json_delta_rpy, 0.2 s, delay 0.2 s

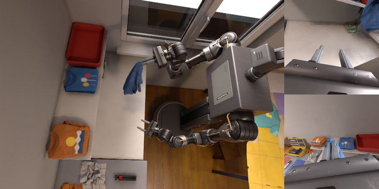R 588 -64 667, 91 34 -23, 35 -94 0, 4. L 525 195 231, 80 -39 -45, -43 -90 4, 50. Base. Camera 677 399 1434, -12 -34 -93, -99 -6 14

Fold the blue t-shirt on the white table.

{"right": {"position": {"x": 0.0, "y": -0.4, "z": 7.3}, "rotation": {"roll": 0.2, "pitch": -0.7, "yaw": 0.0}, "grip": 0.06}, "left": {"position": {"x": 6.4, "y": -22.8, "z": -1.1}, "rotation": {"roll": -1.8, "pitch": -2.8, "yaw": -5.1}}}
